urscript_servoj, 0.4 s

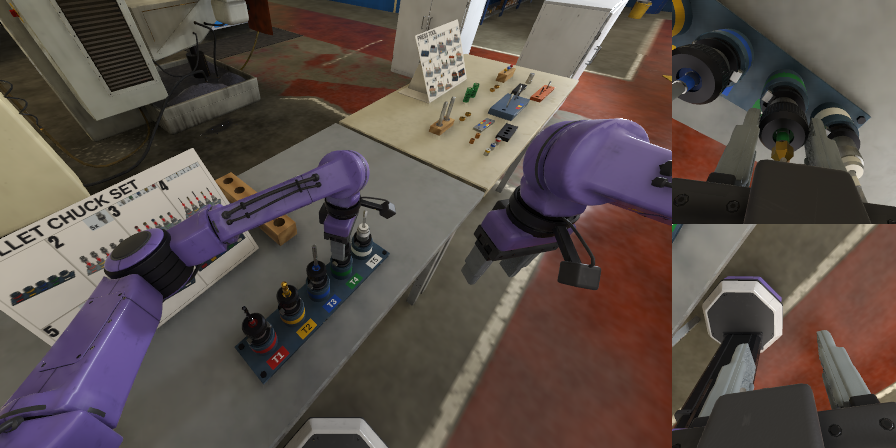R joints 154 68 50 131 -24 -113 81, 356 -248 1104, 1 0 -100, 19 -98 0, 59. L joints 78 13 106 85 -58 -127 -174, 499 -14 975, 0 0 -100, 95 -31 0, 43. Torso joints 760. Base. Head 0 49. Camera 128 -1 1473, 66 0 -75, 0 -100 0
servoj([2.6851, 1.1925, 0.8681, 2.2853, -0.4255, -1.9752, 1.4219]) # right
rq_move(94) # right
servoj([1.3576, 0.2236, 1.8494, 1.4810, -1.0122, -2.2250, -3.0312]) # left
rq_move(139) # left
set_torso([0.760])
set_base([0.000, 0.000, 0.0000])
set_head([-0.0012, 0.8493])

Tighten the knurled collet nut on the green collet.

servoj([1.3564, 0.2220, 1.8510, 1.4803, -1.0124, -2.2275, -3.0298]) # left
rq_move(76) # left
set_base([0.000, 0.000, -0.0003])
